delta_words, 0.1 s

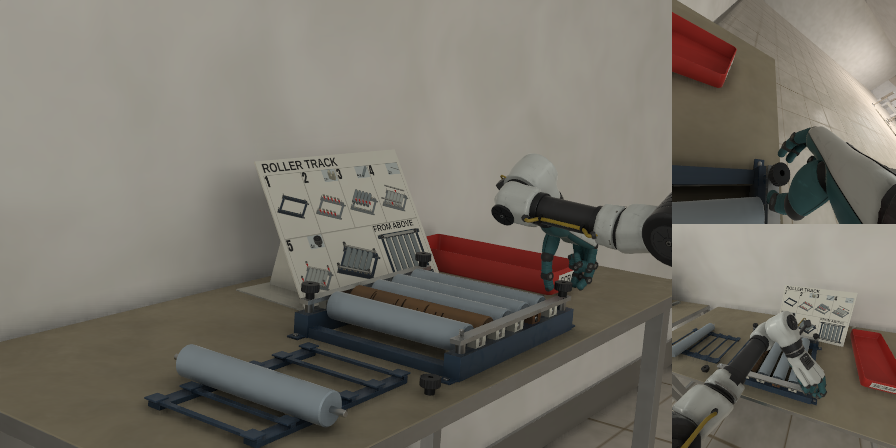R 437 441 1793, 0 100 0, 90 0 44, 48, tips 15 15 124, 24 78 126, 6 78 125, -10 40 66, -21 39 59. Base. Camera 532, 1 19 98, 100 -5 0

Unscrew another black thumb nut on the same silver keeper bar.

R left 1 near 1 cw 9 open 1t500500500r500500500l500500499 B500500500
